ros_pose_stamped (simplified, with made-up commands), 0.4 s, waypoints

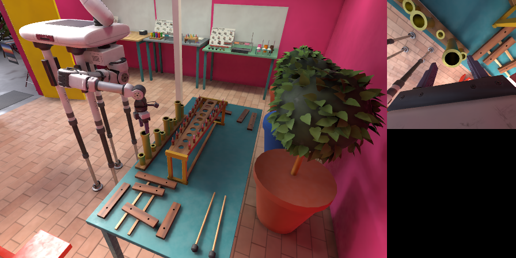R 563 -244 244, 0 0 -100, 82 -57 0, 71. Base. Camera 1175 -1061 933, -29 76 -58, 93 36 1
pose: {position: {x: 0.5631, y: -0.2440, z: 0.2437}, orientation: {x: -0.885, y: -0.465, z: -0.002, w: 0.001}}
gripper: {position: 0.0710}
base: {forward: 0.0000, left: 0.0000, turn_left: 0.000}

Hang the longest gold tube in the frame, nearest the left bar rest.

pose: {position: {x: 0.5611, y: -0.2481, z: 0.2054}, orientation: {x: -0.885, y: -0.465, z: -0.005, w: 0.000}}
base: {forward: 0.0001, left: 0.0001, turn_left: 0.000}
